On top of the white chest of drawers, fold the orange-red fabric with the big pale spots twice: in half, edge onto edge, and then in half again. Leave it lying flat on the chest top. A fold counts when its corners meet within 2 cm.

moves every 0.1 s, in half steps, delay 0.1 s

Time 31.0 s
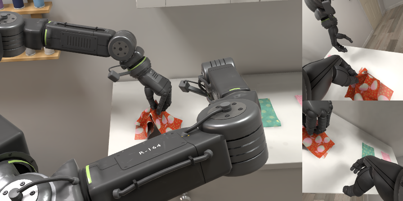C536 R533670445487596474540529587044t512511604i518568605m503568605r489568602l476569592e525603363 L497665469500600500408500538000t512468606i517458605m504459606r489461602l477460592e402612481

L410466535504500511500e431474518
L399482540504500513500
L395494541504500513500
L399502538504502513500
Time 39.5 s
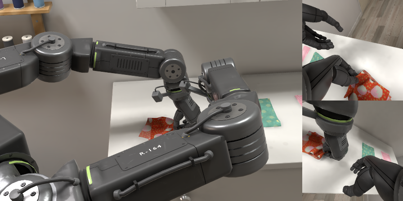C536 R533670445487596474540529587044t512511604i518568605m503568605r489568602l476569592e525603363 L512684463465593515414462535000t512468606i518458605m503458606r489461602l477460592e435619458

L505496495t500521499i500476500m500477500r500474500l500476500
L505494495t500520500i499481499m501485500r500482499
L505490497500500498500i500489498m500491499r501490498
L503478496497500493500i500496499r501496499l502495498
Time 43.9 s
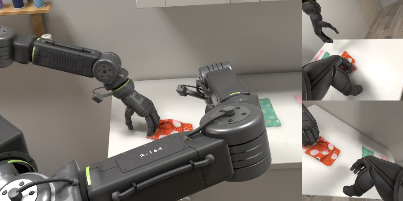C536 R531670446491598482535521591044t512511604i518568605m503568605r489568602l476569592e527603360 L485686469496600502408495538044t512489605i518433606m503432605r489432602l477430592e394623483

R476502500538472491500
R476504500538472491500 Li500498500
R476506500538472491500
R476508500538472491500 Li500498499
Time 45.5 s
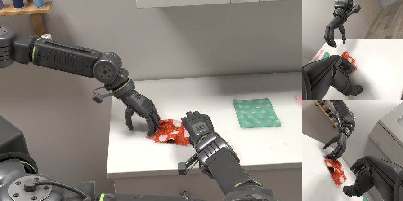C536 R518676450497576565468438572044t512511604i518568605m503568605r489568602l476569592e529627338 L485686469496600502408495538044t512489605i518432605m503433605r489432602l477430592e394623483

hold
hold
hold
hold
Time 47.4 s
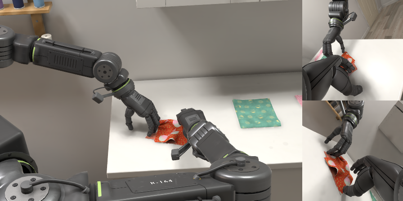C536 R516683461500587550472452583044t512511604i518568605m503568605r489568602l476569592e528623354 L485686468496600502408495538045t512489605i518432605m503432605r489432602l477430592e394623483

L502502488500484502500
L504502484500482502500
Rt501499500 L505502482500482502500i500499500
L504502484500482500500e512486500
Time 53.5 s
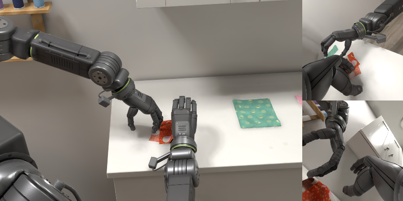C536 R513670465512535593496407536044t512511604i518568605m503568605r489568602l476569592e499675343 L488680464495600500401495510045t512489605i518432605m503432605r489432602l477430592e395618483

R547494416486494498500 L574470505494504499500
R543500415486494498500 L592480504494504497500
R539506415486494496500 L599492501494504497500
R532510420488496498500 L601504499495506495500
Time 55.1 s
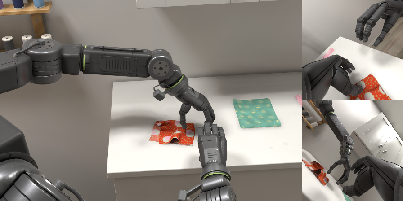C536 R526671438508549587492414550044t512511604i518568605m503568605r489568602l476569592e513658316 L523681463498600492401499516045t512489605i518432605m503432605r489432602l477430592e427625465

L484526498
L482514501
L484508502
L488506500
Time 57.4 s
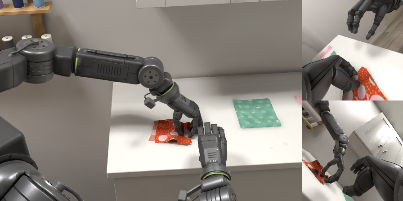C536 R526671438508549587492414549044t512511604i518568605m503568605r489568602l476569592e513658316 L517686464498600493401499516015t513476605i518451606m503446605r489448602l477448592e422627469

L490504501i500506499m500505500r500505500l500505500
L492504501t500495500i500508498m500506500r500505500l500505500
Lt500495500m500506500r500505500l500505500
Lt500494500m500506500r500505500l501506500
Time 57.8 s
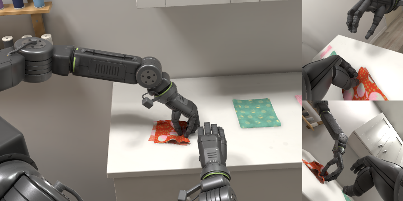C536 R526671438508549587492414550044t512511604i518568605m503568605r489568602l476569592e513658316 L515686464498600493401499516006t512472605i518456606m503451606r489454602l476454592e421627470

Lt500493499m500506499r500505500
Lt500498499m500507499r500505500
Lt500498499m500507499
Lt501493498i499504498m500502498
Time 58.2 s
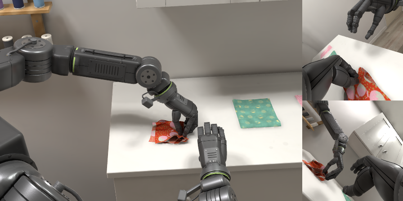C536 R526671438508549587492414549044t512511604i518568605m503568605r489568602l476569592e513658316 L515686464498600493401499516000t512470605i518459605m503456606r489460603l477460592e421627470

Lt501486496i499506497m501502498
Lt502481493i498508496m501503497
Lt502481493i498508496
Li499507497
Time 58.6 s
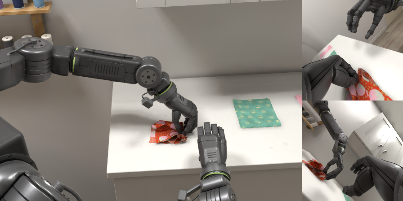C536 R526671438508549587492414550044t512511604i518568605m503568605r489568602l476569592e513658317 L515686464498600493401499516000t513468605i517462604m503457606r489462602l477460592e420627470

hold
L496504499t502483494
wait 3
L496490499
L492476501502500502500
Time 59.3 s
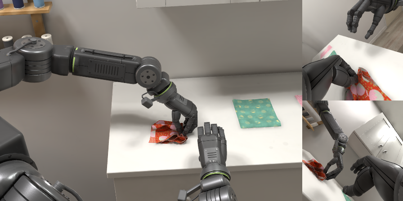C536 R526671438508549587492414550044t512511604i518568605m503568605r489568602l476569592e513658316 L515686464498600493401499516000t512467605i516461604m503456605r489462602l477460592e420627470

L486450498505500505500
L479432495507500507500
L481442493505500507500
hold
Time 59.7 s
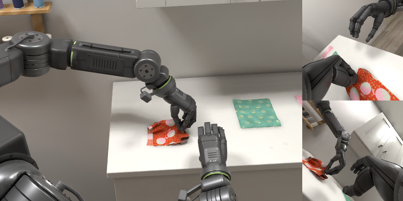C536 R526672438508549587492414550044t512511604i518568605m503568605r489568602l476569592e513658316 L514680464496600495401497516000t511466604i516460605m503456605r489462602l477460592e419623472

hold
hold
hold
hold
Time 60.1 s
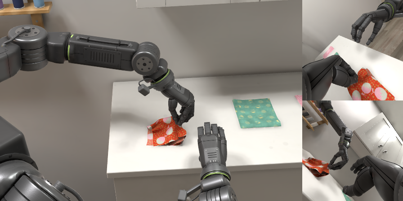C536 R526671438508549587492414550044t512511604i518568605m503568605r489568602l476569592e513658316 L512676463494600496401495516000t511466604i516460605m503456605r489462602l477460592e418620473

L475468492505502505500
L454436485508502511500e475444519
L429414477512500516500
L413412473511496520500
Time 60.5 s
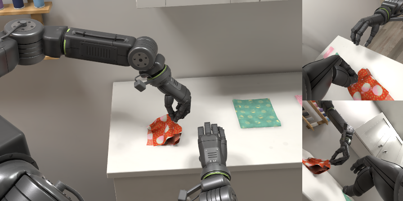C536 R526672438508549587492414550044t512511604i518568605m503568605r489568602l476569592e513658316 L508670462490600499402491517000t511466604i516460605m503456605r489462602l477460592e416617474

L400424477508494526500
L393438484506494529500
L385458495502496529500
L389474502502498527500e439466517
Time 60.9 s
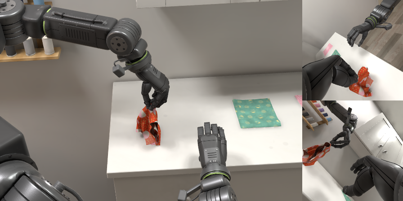C536 R526671438508549587492414549044t512511604i518568605m503568605r489568602l476569592e513658316 L491658459477597504404477513000t511466604i516460605m503456605r489462602l477460592e408604478

L419486504
L455492501
hold
hold
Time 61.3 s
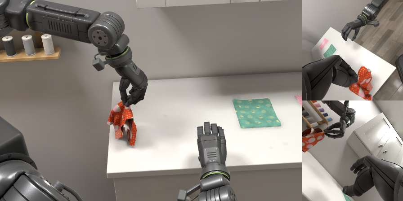C536 R526671438508549587492414550044t512511604i518568605m503568605r489568602l476569592e513658316 L478655459468595504406468512000t511466604i516460605m503456605r489462602l477460592e399600481

L498500500500500502500
hold
hold
hold
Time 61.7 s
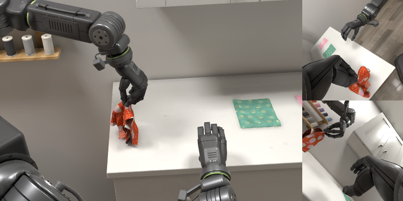C536 R526671438508549587492414550044t512511604i518568605m503568605r489568602l476569592e513658316 L478655460468594504406467512000t511466604i516460605m503456605r489462602l477460592e399600481

hold
hold
hold
hold
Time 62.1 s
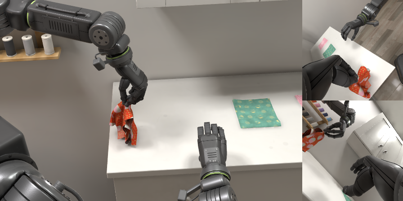C536 R526671438508549587492414550044t512511604i518568605m503568605r489568602l476569592e513658316 L478655460467594504406467512000t511466604i516460605m503456605r489462602l477460592e399600481

R499498496501500510500t500494500i500506500m500506500r500506500l501506500 L503490496500500498500
R499494490503502521500t500491500i500509500m500509500r500509500l501507499 L509480495
R502492486503504533500 L517472494499500496500
R503490482504504541500l500503499 L523472493499500494500
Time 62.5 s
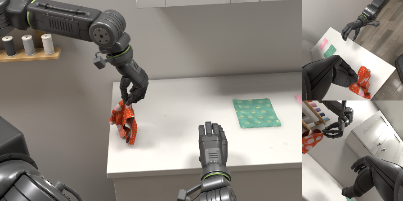C536 R526671437504549587501413549059t512504605i518576605m503575605r489576602l478574592e512659315 L480653459468595504406468512000t511466604i516460605m503456605r489462602l477460592e400599480

R503490482505504545500 L527476494499500494500
R501490482505504545500 L531478493499500492500
R499490482505504545500 L535482493
R501490482505504545500 L535486493499500492500
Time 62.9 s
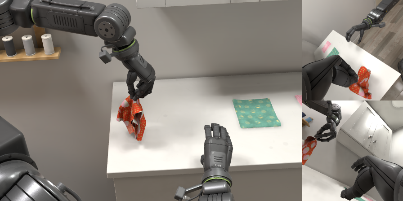C536 R526669434493546589525415546061t512502604i518576605m503576605r489577602l477578591e510660312 L486649458472596503405472512000t511466604i516460605m503456605r489462602l477460592e403598479

R501490482505504545500 L537490495
R498490484505504545500 L537490493499500492500
R496488483505504545500 L537492493
R496488483505504545500 L537494493501500492500
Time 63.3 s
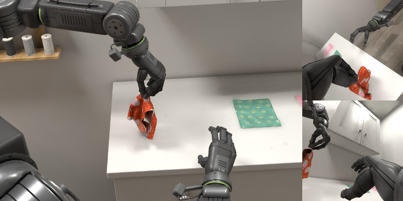C536 R526668431484540590546422543061t512502604i518576605m503576605r489577602l477578591e508662310 L492648457475597503404475512000t511466604i516460605m503456605r489462602l477460592e407599478

R496488483505504545500 L537496495501500492500
R496488485505504545500 L537496493499500492500
R494486487505504545500 L537496493499500492500
R491486491505504545500 L537498493499500494500e529502484
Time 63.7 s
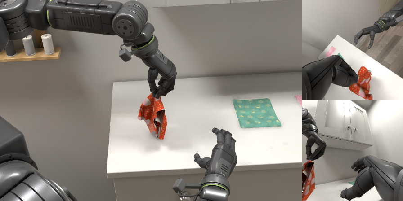C536 R526666428477532592566436539061t512502604i518576605m503576605r489577602l477578591e503665308 L499647456479598503403479513000t511466604i516460605m503456605r489462602l477460592e412599475

R489486492505504545500 L539498496499500492500e533500483
R487486494505504545500 L539498496
R486486496505504545500 L537500495501500492500
R484486498506504543500 L537502495501500492500
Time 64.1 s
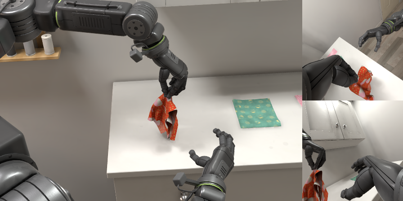C536 R524663427471522593582455536061t512502604i518576605m503576605r489577602l477578591e494672308 L506647455482598502402482513000t511466604i516460605m503456605r489462602l477460592e417600473

R484486502506504543500 L531502495
R483488504505504545500 L525500496499500494500
R483490508505504545500 L514500498
R483492508505504545500
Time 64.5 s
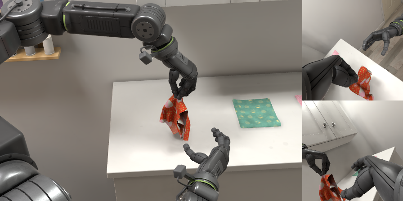C536 R522661427469511594592478533061t512502604i518576605m503576605r489577602l477578591e481682315 L512647454485599502402485513000t511466604i516460605m503456605r489462602l477460592e421601470

R485492508504504539500
R487492506503504531500
R493494505503502519500
hold
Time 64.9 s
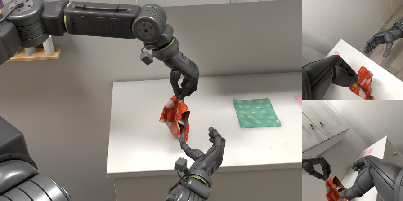C536 R520659429470500595595499530061t512502604i518576605m503576605r489577602l477578591e469688324 L512647454486599502402486513000t511466604i516460605m503456605r489462602l477460592e422601470

R498498500
R498500498500500500500 L498498498
hold
R498498500
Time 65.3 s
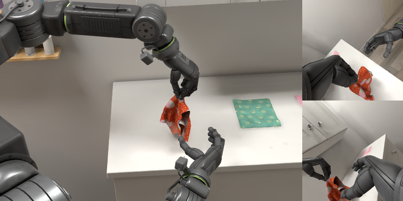C536 R520659429470500595595500530061t512502604i518576605m503576605r489577602l477578591e468688325 L512647454486599502402486513000t511466604i516460605m503456605r489462602l477460592e422601470

hold
hold
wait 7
R485500530500506500500t500502500i499498500m500498500r500499500l500498501e489506533
R475502561500510500500t500505500i499495500m500495500r500495500l500495501e470512568
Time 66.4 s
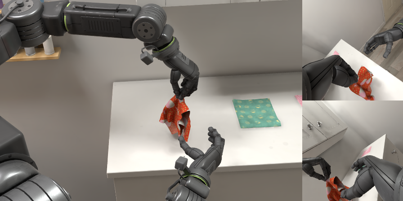C536 R520659429470500595595500530061t512502604i518576605m503576605r489577602l477578591e468688325 L512647454486599502402486513000t511466604i516460605m503456605r489462602l477460592e422601470

R467504586500512500500t500505500i500495500m500495500
R464504590500512500500t500505500i500495500m500495500r500495500l500494500
R468502582500510500500t500505500i500495500m500495500r500495500l500495500e452502590
R472500569t500504500i500495500m500495500r500495500l500495500e474496567
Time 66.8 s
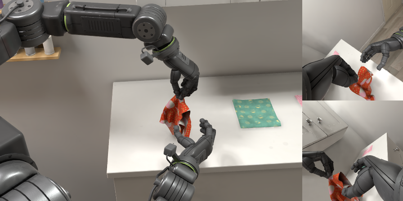C536 R516660441475500597597500525051t512507604i518571605m503571605r489572602l477572592e462690338 L512647454486599502402486513000t511466604i516460605m503456605r489462602l477460592e422601470

R481500548t500504500i500495500m500495500r500495500l500495500e494496542
R487500530t500504500i500495500m500495500r500495500l500495500e502496525
R494500515t500504500i500495500m500495500r500495500l500495500e504498513
Rt500504500i500495500m500495500r500495500l500495500e503498507
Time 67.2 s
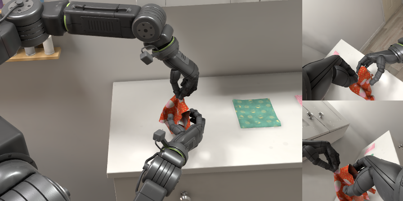C536 R513660451478500598598500522040t512512604i517565605m503565605r489565602l477565592e459689347 L512647454486599502402486513000t511466604i516460605m503456605r489462602l477460592e422601470

R498498500t500504500i500495500m500495500r500495500l500495500
Rt500504500i500495500m500495500r500494500l500495500
Rt500504500i500495500m500495500r500495500l500495500
Rt500505500i500495500m500495500r500494500l500495500
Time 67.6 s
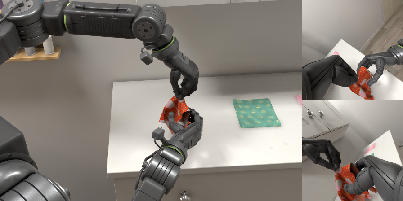C536 R512660452478500598598500522029t513517605i517558605m504559605r489559602l477559592e459689347 L512647454486599502402486513000t511466604i516460605m503456605r489462602l477460592e422601470

Rt500505500i500495500m500495500r500494500l500495500
Rt500505500i500495500m500495500r500494500l500495500
Rt500505500i500495500m500495500r500494500l500495500
Rt500505500i500494500m500495500r500494500l500495500
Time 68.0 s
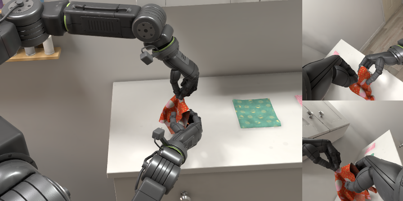C536 R512660452478500598598500522016t513523605i517552606m504552605r489551602l477552592e459689347 L512647454486599502402486513000t511466604i516460605m503456605r489462602l477460592e422601470

Rt500505500i500494500m500495500r500494500l500495500
Rt500505500i500494500m500495500r500494500l500495500
Rt500505500i500494499m500495500r500494500l501495500
Rt500505500i500494499m500495500r500494499l501494500
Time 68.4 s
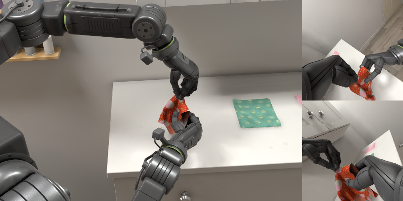C536 R512660452478500598598500522005t513528605i517546606m504546605r489544603l476546592e459689347 L512647454486599502402486513000t511466604i516460605m503456605r489462602l477460592e422601470

Rt500506500i500495499m500495500
Rt500507500m500494500
Ri500497499m500497499
Rt501512497i499493498m500495498
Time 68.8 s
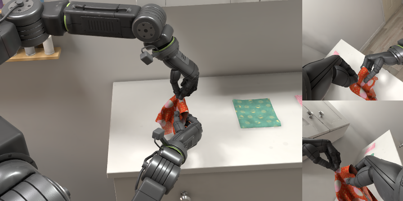C536 R512660452478500598598500522000t513530606i518543606m503542607r489539602l477541592e459689347 L512647454486599502402486513000t511466604i516460605m503456605r489462602l477460592e422601470

Rt501518493i499490496m501493496
Rt502522492i498487495m501492496
hold
hold
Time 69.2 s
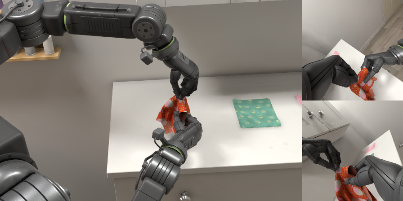C536 R512660452478500598598500522000t512530606i516542605m504542607r489538602l477540592e459689347 L512647454486599502402486513000t511466604i516460605m503456605r489462602l477460592e422601470

Rt503522492
hold
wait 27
Lt503489496i501506498m500502499r500497500l498497501
L498498500t502502499i501494501m500492500r499488501l497487502
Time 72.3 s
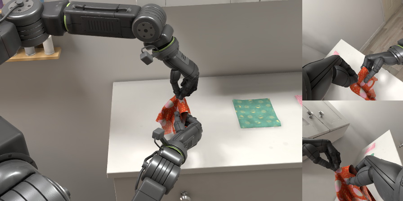C536 R512660452478500598598500522000t511530606i514542605m503542607r489538602l477540592e459689347 L512647454486599502402486513000t511466604i516460605m503456605r489462602l477460592e422601470

L498498500500498500500t501517501i501481502m500485500r498478501l498477501
L498496502500498498500t501521501i501478501m500482500r500477500l501477499
L496496501501494496500i500483499m500485500l502486498
L495494503501490494500i500490499r502492499l502494499
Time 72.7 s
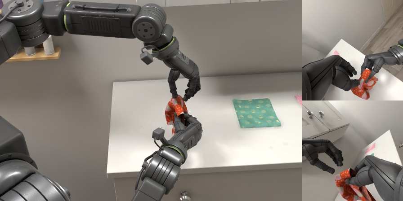C536 R512660452478500598598500522000t511530606i514542605m503542607r489538602l477540592e459689347 L512647455486599502402486512022t512478605i518445606m503443605r488442603l475439593e422601470

L493492507501484490500l501497499
L492490511500480486500
L492488513500474484500
L492486515501470482500
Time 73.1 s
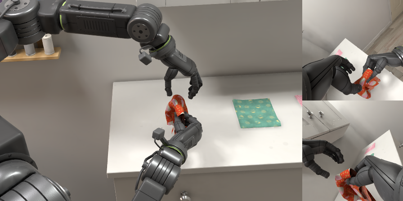C536 R512660452478500598598500522000t511530606i514542605m503542607r489538602l477540592e459689347 L512646456492600501400492504039t512487605i518435605m503434605r490434602l477433592e419600472

L492486515501468482500
L492486515501470482500
L495490509500480488500
Le492488501
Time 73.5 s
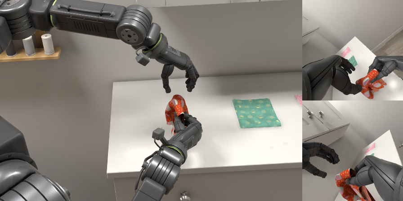C536 R512660452478500598598500522000t511530606i514542605m503542607r489538602l477540592e459689347 L511644459502600501401502486040t512487605i518435605m503434605r490434602l477432591e414598474

hold
hold
hold
L500504502500500514500t500502500i500498500m500499500r500498500l500499500
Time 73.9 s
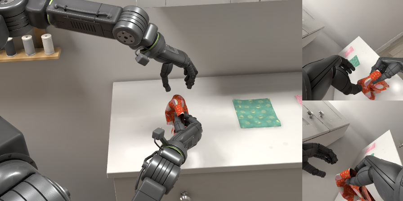C536 R512660452478500598598500522000t511530606i514542605m503542607r489538602l477540592e459689347 L511644459505600501402505482040t512487605i518435605m503434605r490434602l477432591e413597474

L499510506502500531500m500498500l500498500
L501516506500500542500i500498500
L503516505499502546500
L503516505499502548500
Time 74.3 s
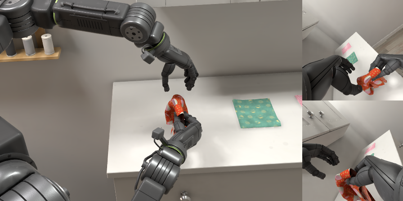C536 R512660452478500598598500522000t511530606i514542605m503542607r489538602l477540592e459689347 L511645461491600501402491482043t512488605i518433605m503433605r490433602l477431592e418596471

L501518504499502546500e576506440
L500528502500502540500e567506441
L500534500502502531500e554504447
L500538498501502518500e536506463
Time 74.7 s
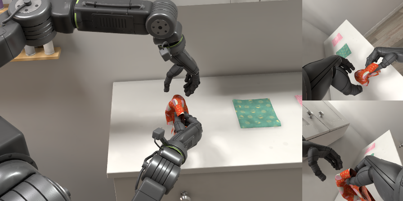C536 R512660452478500598598500522000t511530606i514542605m503542607r489538602l477540592e459689347 L511650462462593500409463483044t512489605i518433605m503432605r490432602l477430591e432597460

L498534498
L498522500
hold
L496502499
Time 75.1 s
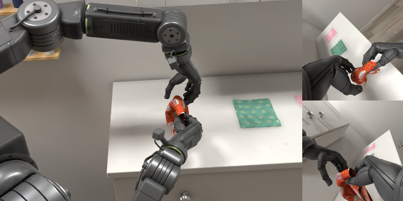C536 R512660452478500598598500522000t511530606i514542605m503542607r489538602l477540592e459689347 L511655461457590501411457484044t512489605i518433605m503432605r490432602l477430591e434598458

hold
hold
Lt500497500i500503500m500503500r500503500l500504500
Lt500494500i500505500m500505500r500505500l500506500
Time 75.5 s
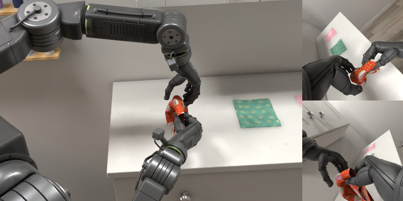C536 R512660452478500598598500522000t511530606i514542605m503542607r489538602l477540592e459689347 L511655461457590501411458484044t512488605i518433605m503433605r490433602l477431591e434598458

Li500505500m500505500r500505500l500506500
Lt500495500i500505500m500505500r500505500l500506500
Lt500495500i500506500m500505500r500505500l500506500
Lt500494500i500506500m500505500r500505500l500506500
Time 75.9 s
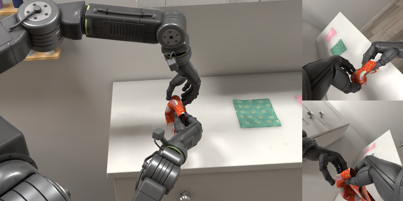C536 R512660452478500598598500522000t511530606i514542605m503542607r489538602l477540592e459689347 L511655462457590501411458484031t512482605i518439606m503439605r490439602l477439592e434598458

Lt500494500i500506500m500505500r500505500l500505500
Lt500494500i500506500m500505500r500505500l500505500
Lt500494500i500506500m500505500r500505500l500505500
Lt500494500i500506500m500505500r500505500l500505500
